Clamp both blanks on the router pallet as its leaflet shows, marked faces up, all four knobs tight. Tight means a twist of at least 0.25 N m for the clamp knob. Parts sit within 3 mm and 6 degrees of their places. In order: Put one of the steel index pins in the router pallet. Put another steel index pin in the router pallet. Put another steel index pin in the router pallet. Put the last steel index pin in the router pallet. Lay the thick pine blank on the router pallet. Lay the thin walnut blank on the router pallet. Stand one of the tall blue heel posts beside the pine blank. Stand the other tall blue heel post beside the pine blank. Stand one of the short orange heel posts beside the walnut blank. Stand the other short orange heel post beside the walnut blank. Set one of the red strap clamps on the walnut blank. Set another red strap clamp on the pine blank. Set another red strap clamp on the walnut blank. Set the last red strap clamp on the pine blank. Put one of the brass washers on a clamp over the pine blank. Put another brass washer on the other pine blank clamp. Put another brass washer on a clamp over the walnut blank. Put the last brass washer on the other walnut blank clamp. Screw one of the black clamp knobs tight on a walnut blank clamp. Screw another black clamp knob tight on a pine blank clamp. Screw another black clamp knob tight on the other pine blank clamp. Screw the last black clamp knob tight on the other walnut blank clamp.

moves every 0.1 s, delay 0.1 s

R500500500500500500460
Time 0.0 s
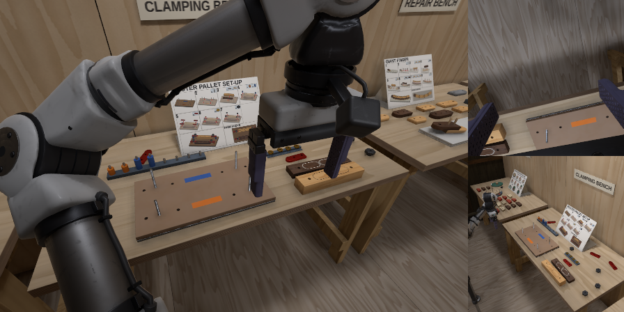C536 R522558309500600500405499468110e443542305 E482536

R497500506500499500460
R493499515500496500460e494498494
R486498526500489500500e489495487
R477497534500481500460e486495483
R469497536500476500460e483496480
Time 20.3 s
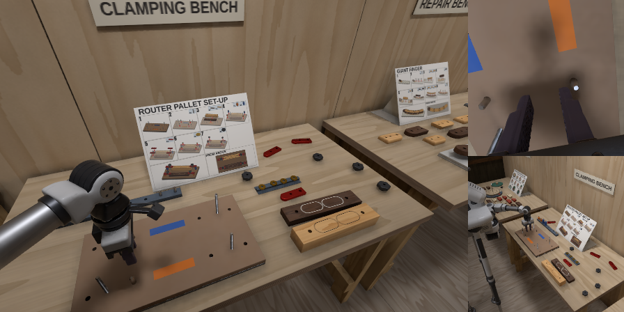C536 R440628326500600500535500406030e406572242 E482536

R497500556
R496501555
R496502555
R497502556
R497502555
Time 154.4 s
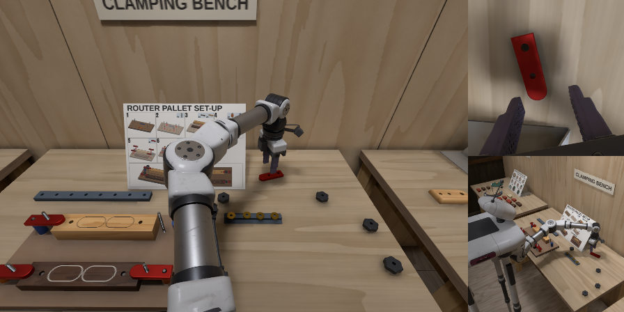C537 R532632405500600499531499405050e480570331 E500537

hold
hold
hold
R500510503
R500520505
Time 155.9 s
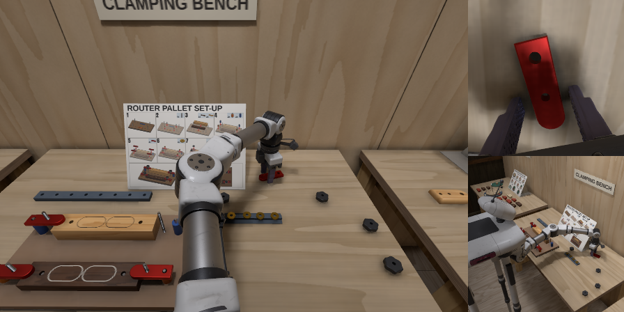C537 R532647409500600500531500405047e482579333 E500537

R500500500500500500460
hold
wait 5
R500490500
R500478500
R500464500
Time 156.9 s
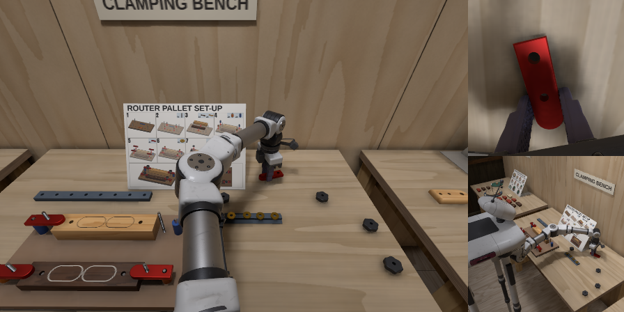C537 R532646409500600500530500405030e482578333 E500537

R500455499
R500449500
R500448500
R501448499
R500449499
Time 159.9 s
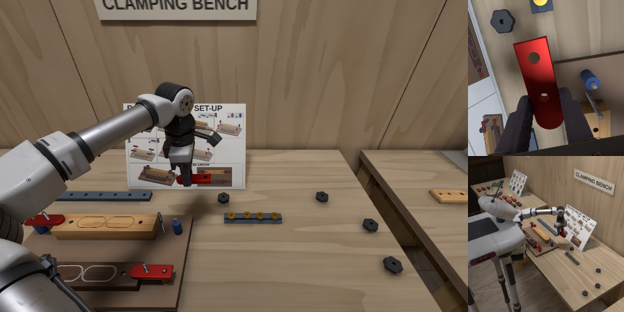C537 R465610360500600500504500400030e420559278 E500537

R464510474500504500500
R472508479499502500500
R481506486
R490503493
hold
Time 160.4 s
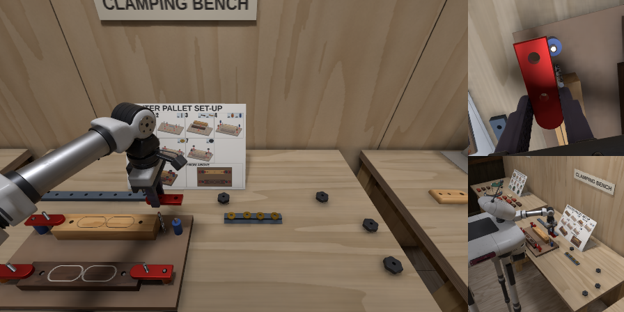C537 R450615349501600500499500400030e416562265 E500537

hold
hold
R501502496
R501505491500499500500
R501506490
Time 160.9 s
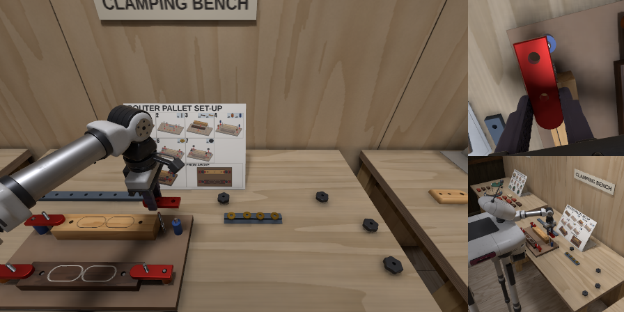C537 R450616347500600500499500400030e415562264 E500537

R501506491500499500500
R500507495
R499508499
R499508501
R499509502
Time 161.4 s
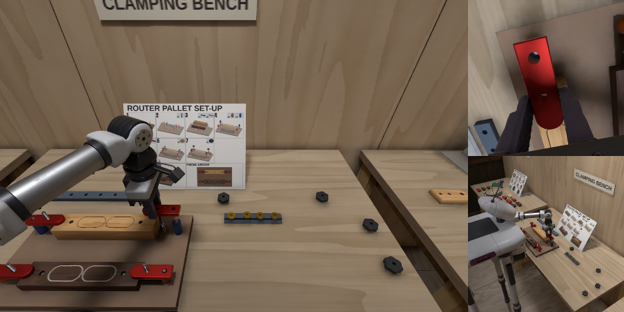C537 R450620345500600500501500400030e414564261 E500537

R499511501
R500512500
R500513499
R500514500
R500514500
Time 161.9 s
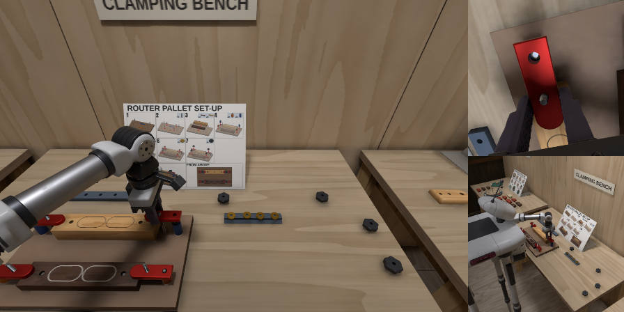C537 R450626345500600500501500400030e414567261 E500537

R500513500
R500508500
hold
hold
R500502500500500500520
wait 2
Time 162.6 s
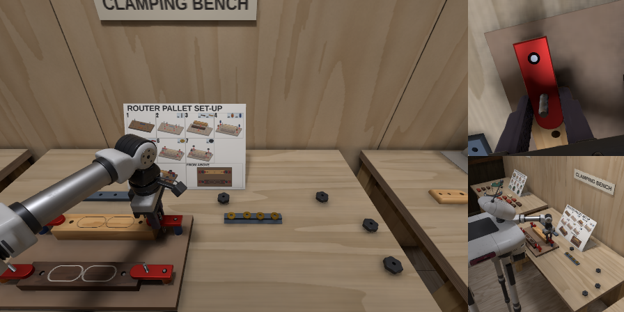C537 R450630345500600500501500400030e413569262 E500537

hold
hold
hold
hold
hold
R500490500500500500492
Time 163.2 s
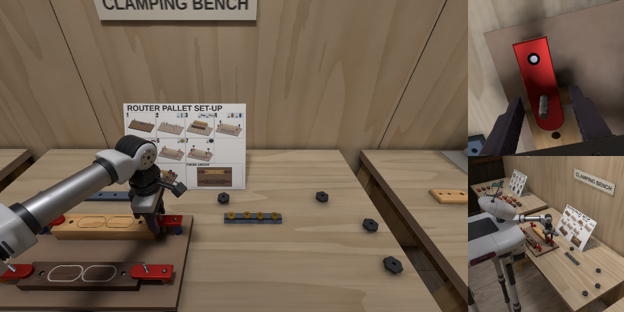C537 R450631345500600500501500400050e413569262 E500537

R501478500
R507469502
R516467506
R531481510
R543498514
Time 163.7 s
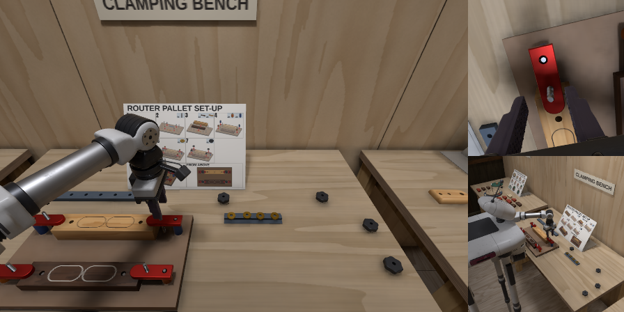C537 R454618347500600500501500400042e415563264 E500537

R547512515
R546518515
R545520515
R544521514
R542521514
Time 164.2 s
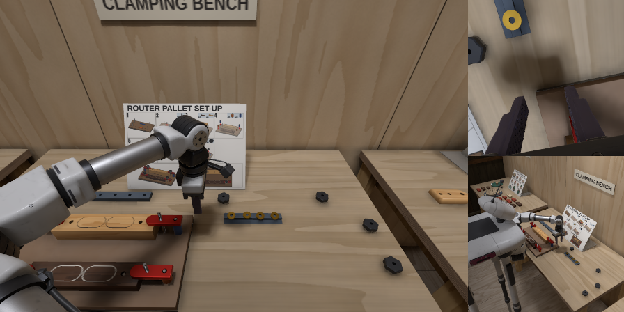C537 R479625355500600500501500400042e421563282 E500537

R539519513
R531515510
R522511507
R511506503
hold
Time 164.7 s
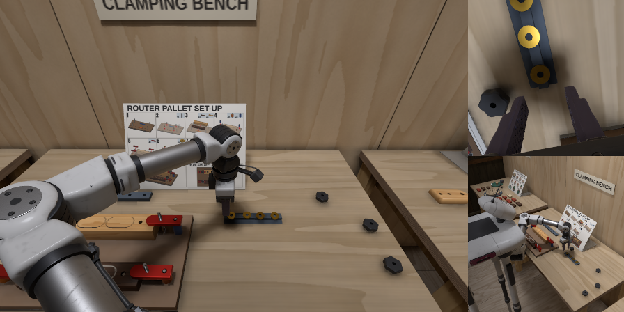C537 R496634360500600500501500400042e429567298 E500537

hold
hold
R503506501500501500500
R506513502
R507519503500501500500
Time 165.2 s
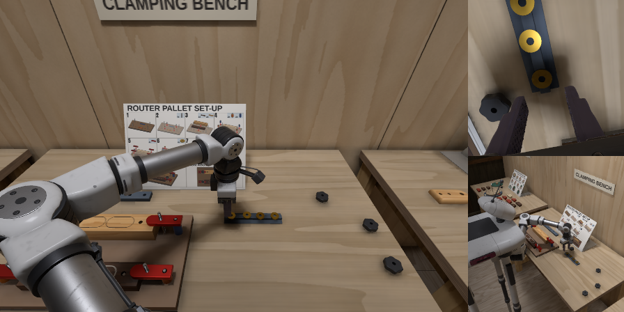C537 R497636360500600500500500400042e430568299 E500537

R506520503501501500500
R504518501
R502515500500501500500
R500508500
hold
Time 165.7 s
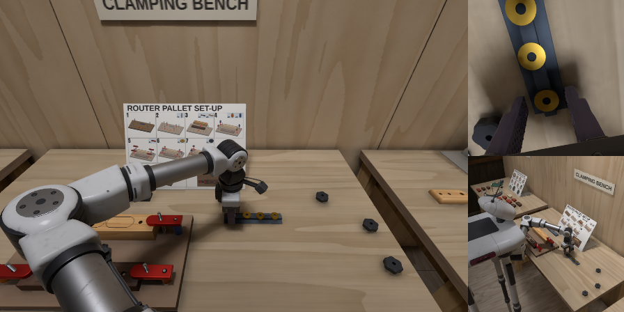C537 R499645361500600500498500400042e431573301 E500537

hold
R500500500
R500500500500500500460
R500500500500500500460
R500500500500500500460
R500500500500500500461
hold
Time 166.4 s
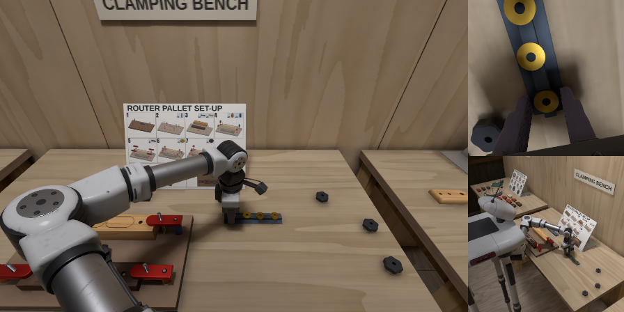C537 R499645361500600500498500400026e431573301 E500537

hold
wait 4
R500492500
R500483500
R499472500
R498465500
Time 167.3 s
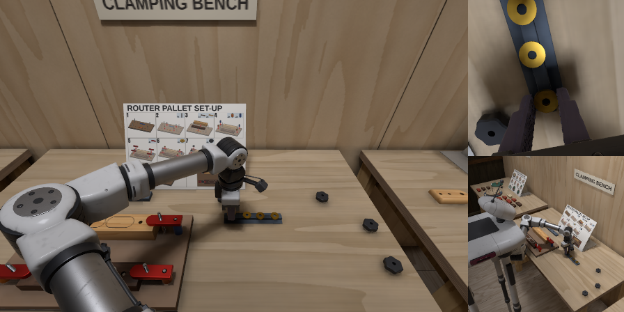C537 R499640361500600500498500400025e431569301 E500537

R492464498
R486468498
R484477498
R487487498
R492494499
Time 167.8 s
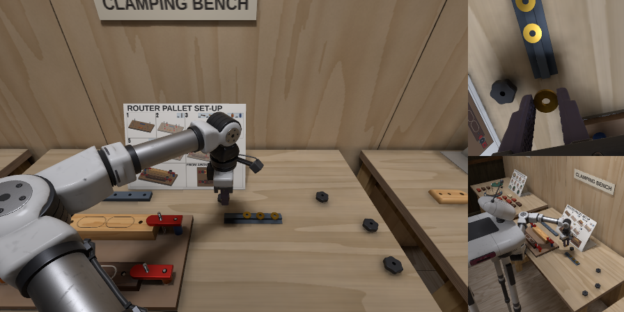C537 R494625360500600500498500400025e429563296 E500537

hold
hold
hold
R491496499
R480491498
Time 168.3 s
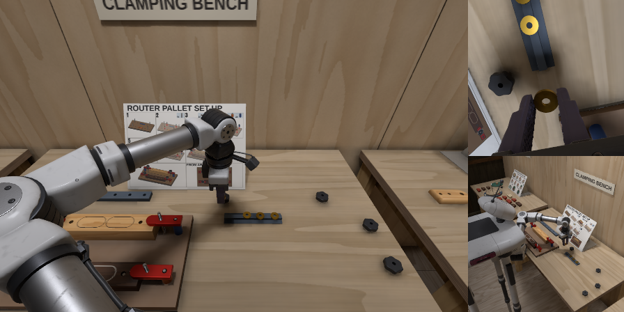C537 R491623360500600500498500400025e429562295 E500537

R467489496
R457489494
R451491494
R449495494
R449498494
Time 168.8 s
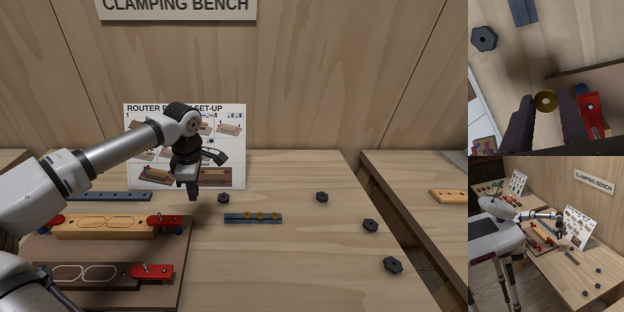C537 R468618357500600500498500400025e420562279 E500537

R449498494
R448498494
R448499493
R448499493
R448499494
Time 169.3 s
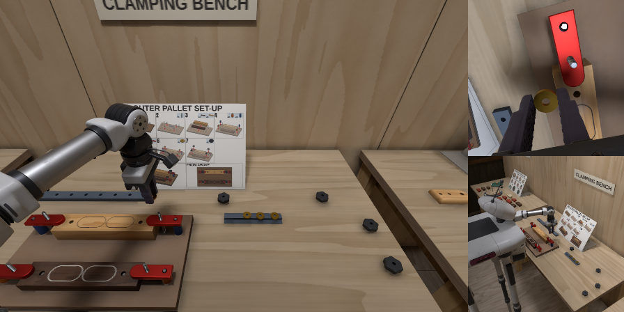C537 R440617354500600500498500400025e415564266 E500537

R448499494
R448499494
R449499494
R449499494500499501500
R449499493
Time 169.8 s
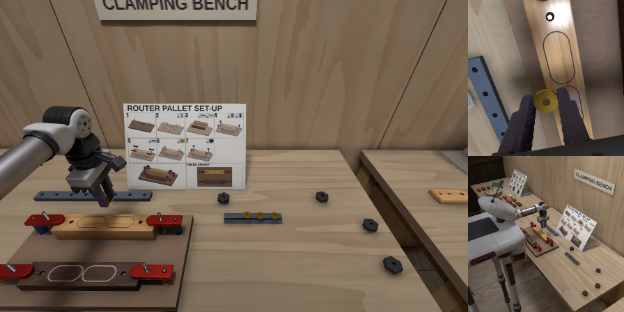C537 R414616351501600500498500400025e414565260 E500537

R448499494
R448499494
R449499494
R451499494
R454499495
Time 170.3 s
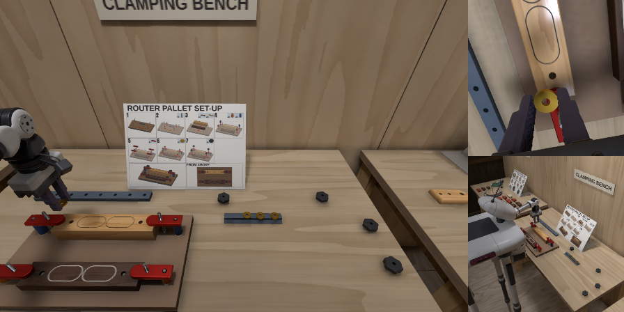C537 R386616347501600500499500400025e413567260 E500537

R464500496
R475500497
R487499499
hold
hold
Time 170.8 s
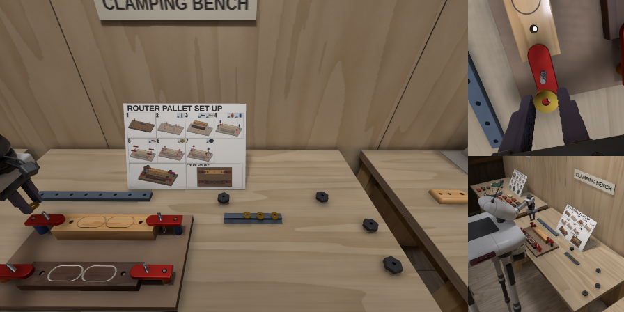C537 R372616346500600500499500400025e414568266 E500537

hold
R504502499
R507505498
R509506498
R508506498
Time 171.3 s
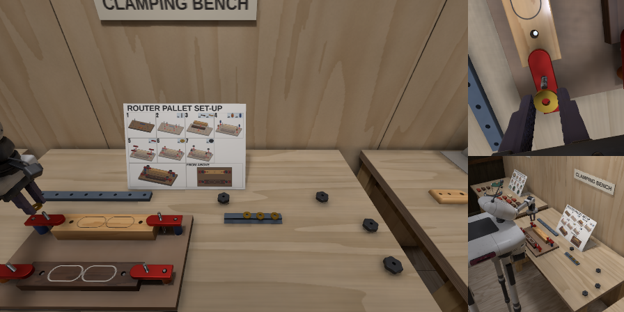C537 R374617345500600501499501400025e414568264 E500537

R504507500
R500508501
R499509502
R499509502
hold
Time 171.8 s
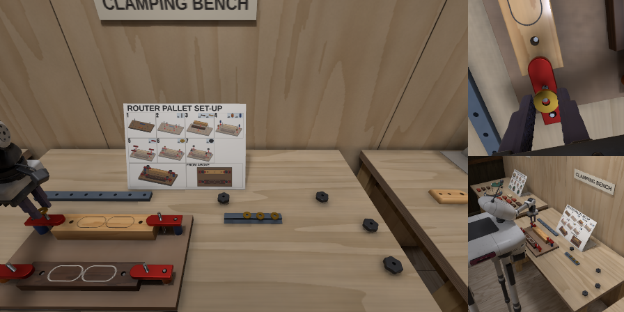C537 R375621345500600500499500400025e413570263 E500537

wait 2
R500500500
R500501500
R500506500
R500511500
R500513500
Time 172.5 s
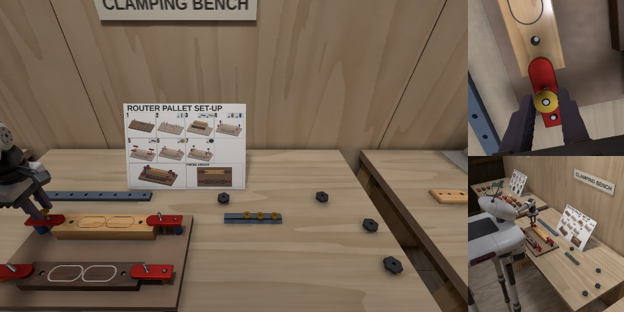C537 R375623346500600501499501400025e413571263 E500537

R500512500
R500507500
hold
R500500500
hold
R500500500499500500517
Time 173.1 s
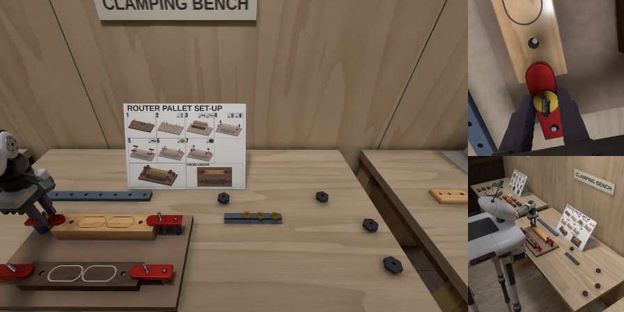C537 R375628346500600501499501400025e413573263 E500537

hold
R500500500500500500500
hold
hold
hold
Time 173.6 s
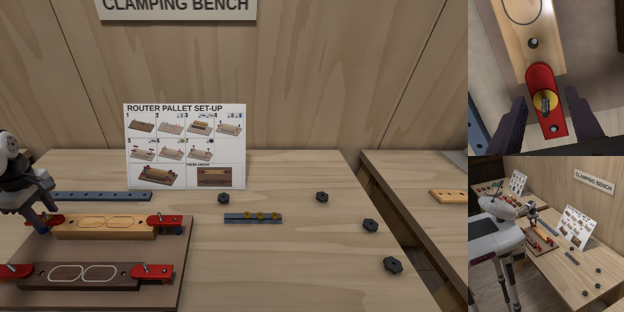C537 R375628345500600500499500400042e413573263 E500537

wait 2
R500489500
R502477500
R512468501
R525467502
R538477504
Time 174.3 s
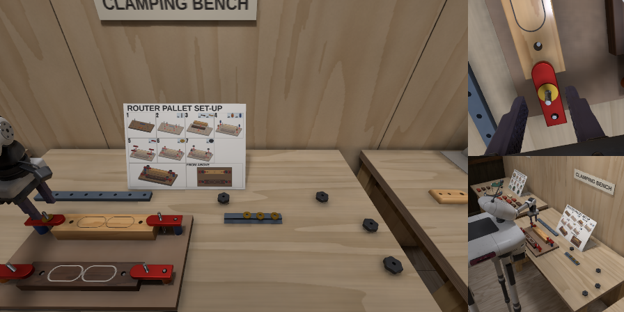C537 R379617346500600500499500400042e413569263 E500537

R548488505
R553497505
R554500506
R554502506
R554503505
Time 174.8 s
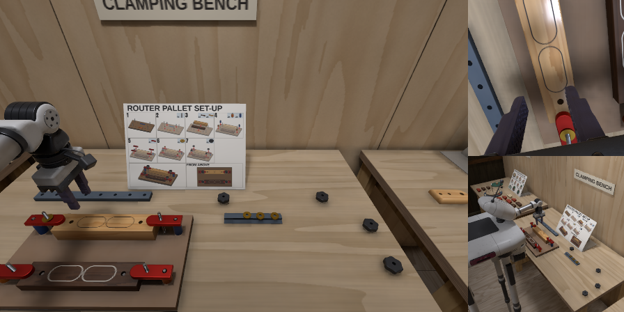C537 R408613349499600500499500400042e414564259 E500537

R555503505e501501507
R555502506
R554502506
R554502505
R554502505
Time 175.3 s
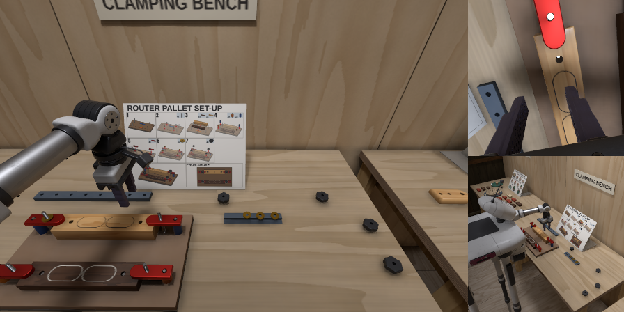C537 R435614351499600500499500400042e415563262 E500537

R554502506
R554502506
R554503505
R553504505
R553506506500500499500
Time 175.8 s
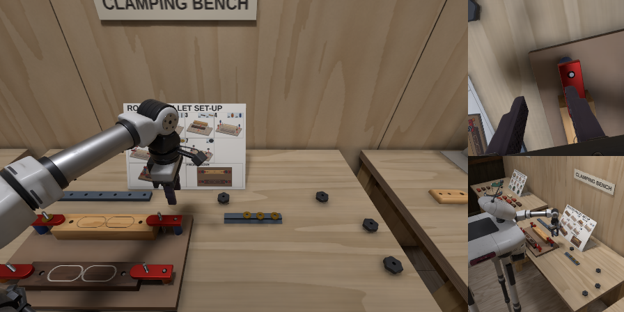C537 R467615354499600500499500400042e420560277 E500537

R553509506
R553512505
R551516505
R549521505
R546525505
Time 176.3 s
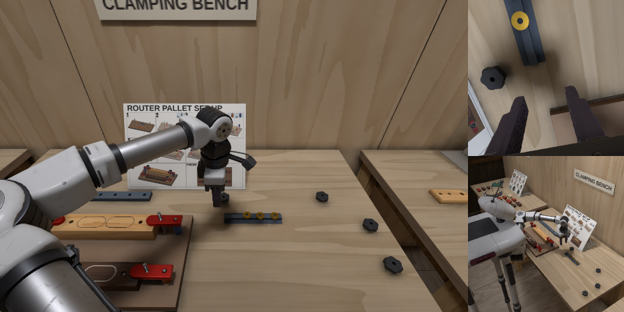C537 R492622357499600500499500400042e427560291 E500537

R541526504
R531522503
R521517502
R510509501
hold
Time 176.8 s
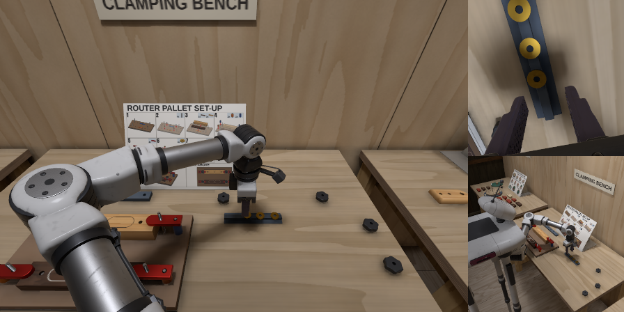C537 R509633359499600500499500400042e436565305 E500537

hold
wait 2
R501507503
R502514505
R503519506
R504521506
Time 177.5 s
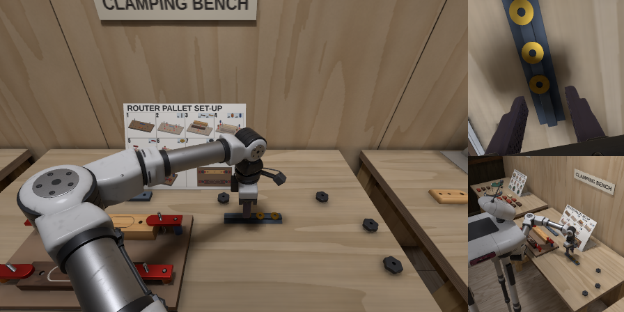C537 R510637360500600500499500400042e438568307 E500537

R502520504
R500515502
R500508500
hold
hold
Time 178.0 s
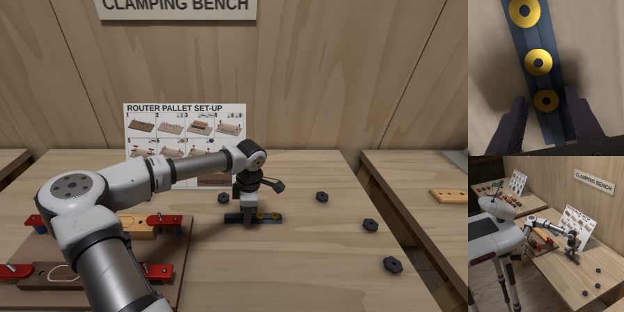C537 R511645361500600500499500400042e438571309 E500537

hold
R500500500500500500460
R500500500500500500460
R500500500500500500460
hold
R500500500500500500472
hold
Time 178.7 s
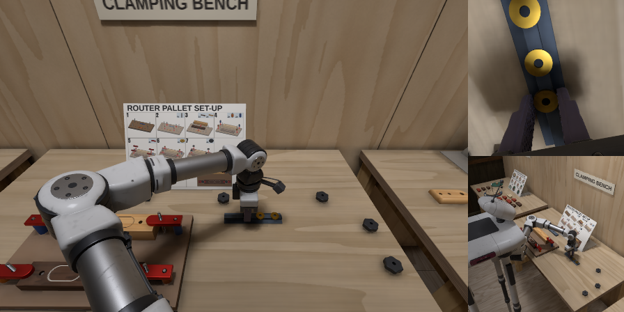C537 R511645361500600500499500400025e438571309 E500537

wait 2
R500489500
R499477499
R491466497
R482460495
R470463492
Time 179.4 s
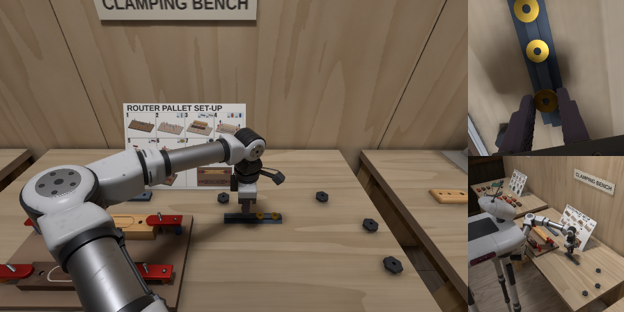C537 R508634361500600500499500400025e437567307 E500537

R460470490
R454478488
R451483487
R449488486500500500500
R449492487
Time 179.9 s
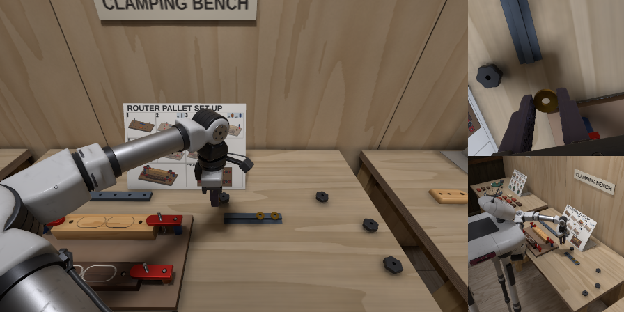C537 R485620355500600500499500400025e426560289 E500537

R449494486
R449494486
R450494487
R453494488
R462496490
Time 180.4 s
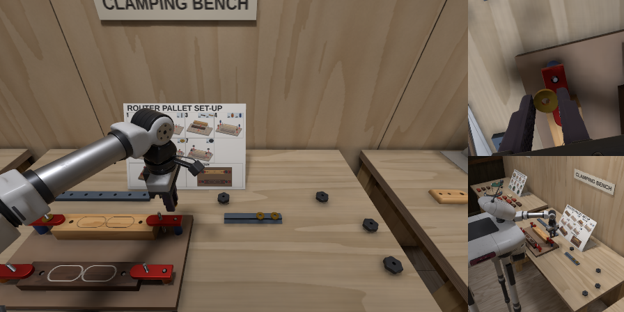C537 R458617347501600500499500400025e416561268 E500537

R474497493
R487498497
hold
hold
hold
R504503499
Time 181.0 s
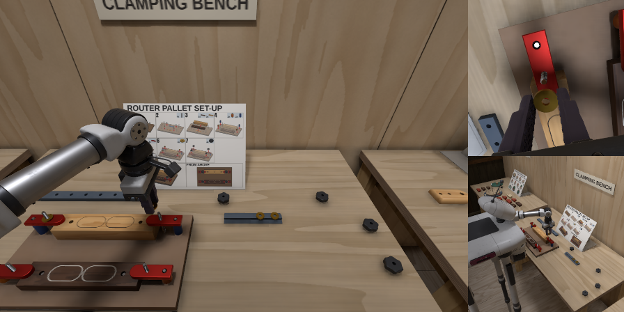C537 R449616345500600500499500400025e415562261 E500537

R507505498
R508506498
R507506499
R504507500
R500508502
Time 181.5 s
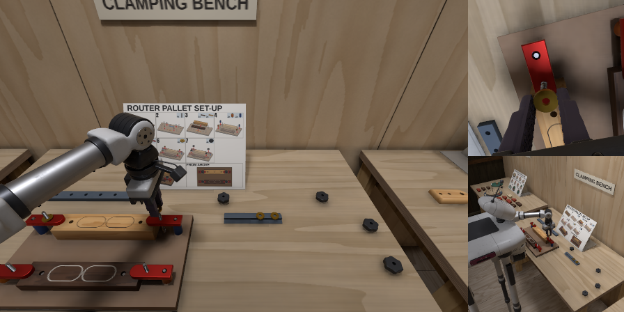C537 R452618344500600500499500400025e414563261 E500537

R499509502
R499509502
hold
hold
hold
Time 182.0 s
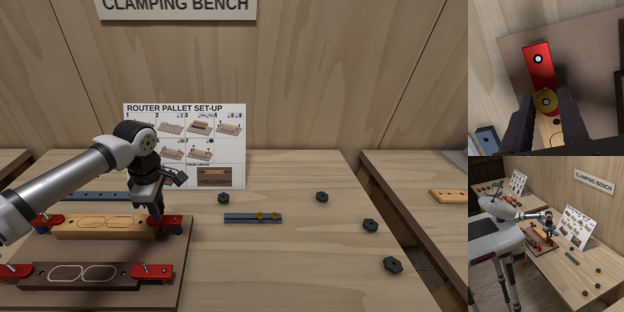C537 R452622345500600500499500400025e414564262 E500537

R500506500
R500511500
R500513500
R500511500
R500507499
